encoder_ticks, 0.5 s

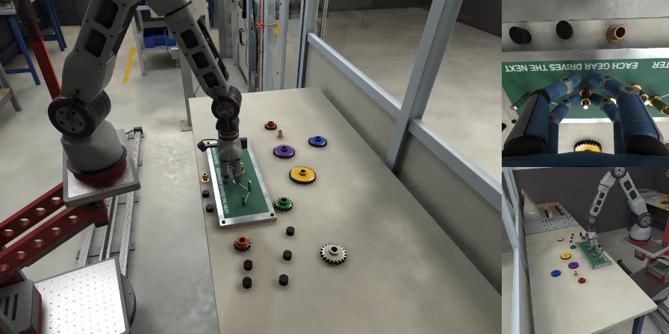R joints 28 27 130 0 23 -105, 636 -195 891, 0 0 -100, 22 98 0, 10, tips 19 -13 147, 18 13 147, -18 14 146, -18 -13 146. Torso joints 430. Base. Camera 358 -970 1548, 33 73 -60, 91 -41 0
2369,2350,3527,2046,2314,848,10,19,-13,147,18,13,147,-18,14,146,-18,-13,146,430,0,0,2048

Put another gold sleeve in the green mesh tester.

2369,2346,3525,2045,2322,849,25,19,-21,147,18,20,147,-18,14,143,-18,-16,144,430,0,0,2048
